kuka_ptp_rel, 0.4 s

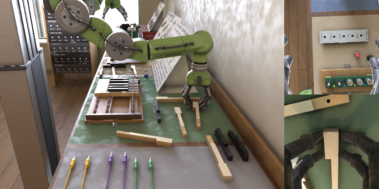R joints -5 18 25 52 142 116 163, 578 -155 20, 0 0 -100, 96 -28 0, 27, tips 18 -21 147, 18 21 147, -18 21 147, -18 -22 147. L joints 61 -30 96 51 137 106 -107, 283 656 261, 9 52 -85, 99 -17 0, 126, tips 18 74 147, 18 -74 147, -18 -74 147, -18 74 147. Torso joints 759. Base. Camera 243 -1036 486, 12 90 -42, 99 -13 0

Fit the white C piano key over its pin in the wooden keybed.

R: PTP_REL {A1 0.00, A2 0.06, A3 -0.04, A4 -0.05, A5 0.02, A6 -0.04, A7 0.02}
R: GRIP(2.1)
R: SET_thumb({thumb_x 0.0, thumb_y 19.3, thumb_z -8.1})
R: SET_index({index_x 0.0, index_y -27.3, index_z -11.9})
R: SET_middle({middle_x 0.0, middle_y -27.4, middle_z -12.0})
R: SET_ring({ring_x 0.0, ring_y 27.4, ring_z -12.4})
